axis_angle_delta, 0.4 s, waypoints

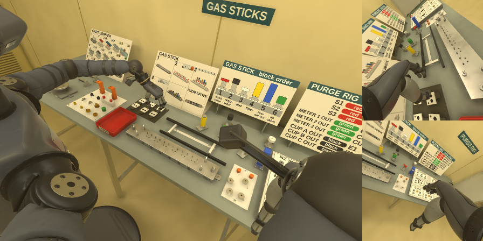R 351 -492 1207, 0 0 -100, 100 0 0, 96, tips 15 -12 123, 21 106 124, 4 106 125, -13 107 122, -28 104 102. L 578 146 944, 0 0 -100, -48 88 0, 45, tips 15 -17 124, 24 -77 125, 6 -77 125, -10 -40 66, -21 -39 59. Base. Camera 117 -455 1520, 56 49 -66, 71 -70 8

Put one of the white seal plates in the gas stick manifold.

right position: 0.0 0.0 0.0
left position: 1.4 4.1 -6.4; rotation: 0.00 -0.03 -1.00 12.5; gripper: 4.6; thumb: 0.0 0.0 0.0; index: 0.0 0.0 0.0; middle: 0.0 0.0 0.0; ring: 0.0 0.0 0.0; little: 0.0 0.0 0.0
base: 0.0 0.0 0.0
